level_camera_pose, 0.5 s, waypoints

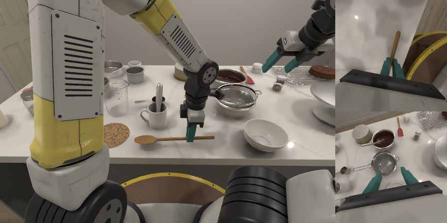R 366 231 546, 1 82 57, 100 0 -1, 65. L 81 456 447, -4 100 0, 2 0 -100, 11. Camera 506, 0 60 80, 100 0 0
R592558386501582557600500499065 L520614362496600500502500400011

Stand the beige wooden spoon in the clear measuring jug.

L509575385526596510536500407000
